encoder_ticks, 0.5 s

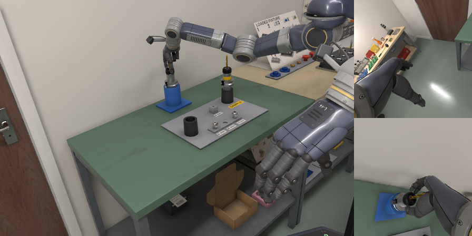R joints 54 76 -44 42 12 -89 59, 521 -671 193, 0 0 -100, 2 -100 0, 46, tips 15 15 125, 24 76 126, 6 76 125, -9 41 58, -21 40 52. L joints 44 70 -27 98 46 -116 13, 504 319 328, 0 0 -100, -100 0 0, 96, tips 15 12 123, 21 -106 124, 4 -106 125, -13 -107 122, -28 -104 102. Torso joints 630. Base. Camera 743 647 660, -15 -86 -48, -97 22 -9
2664,2911,1545,2527,2187,1041,2724,46,15,15,125,24,76,126,6,76,125,-9,41,58,-21,40,52,2554,2842,1735,3167,2575,732,2200,96,15,12,123,21,-106,124,4,-106,125,-13,-107,122,-28,-104,102,630,0,0,2048

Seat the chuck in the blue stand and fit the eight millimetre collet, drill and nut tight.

2803,2882,1581,2576,2575,1224,1965,45,15,19,124,23,77,125,6,78,125,-10,40,66,-21,39,59,2553,2842,1734,3165,2574,733,2200,96,15,12,123,21,-106,124,4,-106,125,-13,-107,122,-28,-104,102,630,0,0,2048
